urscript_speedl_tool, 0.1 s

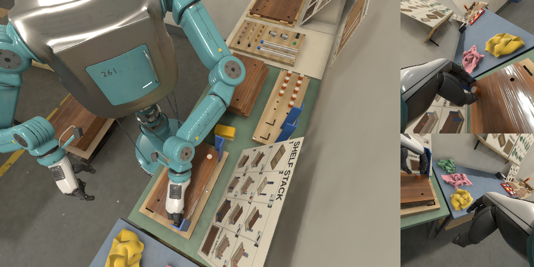R -387 628 146, 17 98 6, 18 3 -98, 47, tips 15 4 124, 15 89 126, 6 44 74. L -113 695 81, 3 99 -15, 12 14 98, 30, tips 15 -24 124, 24 -69 125, 6 -69 126. Base. Camera 808, -6 89 45, 100 6 0

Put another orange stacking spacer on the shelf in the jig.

speedl(in_tool([0.000, 0.000, 0.000, 0.00, 0.00, 0.00]), a=5) # right
rq_move(131) # right
set_thumb([0.000, 0.000, 0.000]) # right
set_index([0.000, 0.000, 0.000]) # right
set_middle([0.000, 0.000, 0.000]) # right
speedl(in_tool([0.042, 0.171, -0.040, -0.07, -0.15, -0.11]), a=5) # left
rq_move(175) # left
set_thumb([0.000, 0.000, 0.000]) # left
set_index([0.000, 0.000, 0.000]) # left
set_middle([0.000, 0.000, 0.000]) # left
set_base([0.000, 0.000, 0.00])
